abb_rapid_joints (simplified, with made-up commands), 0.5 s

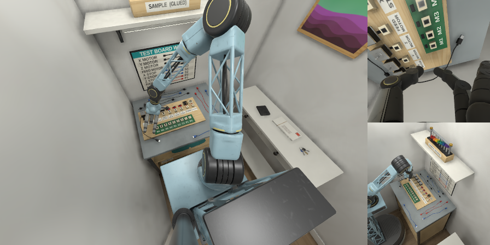R joints 25 43 47 124 -36 22 -113, 578 209 134, 3 31 -95, -93 35 9, 23, tips 0 -24 176, 30 121 161, 0 22 178, -30 125 157. Torso joints 611. Base. Camera 5 178 898, 50 -20 -84, -37 -93 0
MoveAbsJ [25.1,42.5,47.1,124.4,-36.0,21.7,-113.3], v10, fine, tool0;
g_MoveTo 23.1;
Set_thumb [0.0,-24.5,175.6];
Set_index [30.3,120.6,160.7];
Set_middle [0.0,21.9,178.1];
Set_ring [-30.3,124.6,157.1];
Set_torso [611.1];
Set_base [0.0,0.0,0.0];

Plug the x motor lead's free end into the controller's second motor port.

MoveAbsJ [7.6,36.3,36.1,132.5,-48.4,21.1,-79.6], v200, fine, tool0;
g_MoveTo 23.8;
Set_thumb [0.0,-24.7,176.1];
Set_index [30.3,125.0,156.5];
Set_middle [0.0,22.3,178.2];
Set_ring [-30.3,125.0,157.2];
